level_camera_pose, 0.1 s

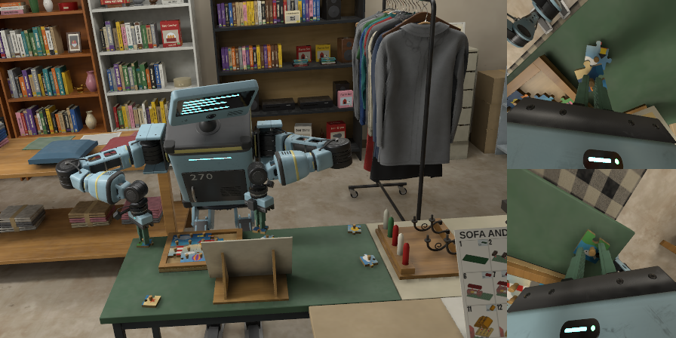R -488 940 1646, 0 100 0, -65 0 76, 26. L -29 878 1605, 0 100 -1, 69 0 -72, 11. Base. Camera 962, -2 38 93, 100 6 0
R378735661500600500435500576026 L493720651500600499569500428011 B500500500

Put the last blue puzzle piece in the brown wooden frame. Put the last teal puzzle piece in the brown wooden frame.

R378735661500600501435499576026 L483720653500600500546500411000
